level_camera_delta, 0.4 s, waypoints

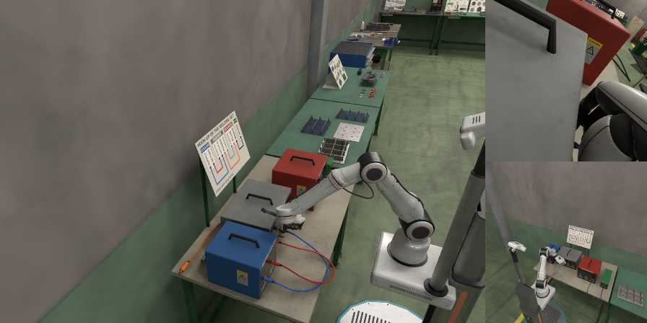R 182 1254 1342, -12 99 9, 50 -2 87, 0, tips 24 51 154, 26 80 157, 9 64 89, -14 61 79, -31 59 72. Base. Camera 1318, -1 52 85, 100 3 0

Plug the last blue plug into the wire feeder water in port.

R489498504500499500500t503518491i504482490m500500500r500500500l501500500 B500500500
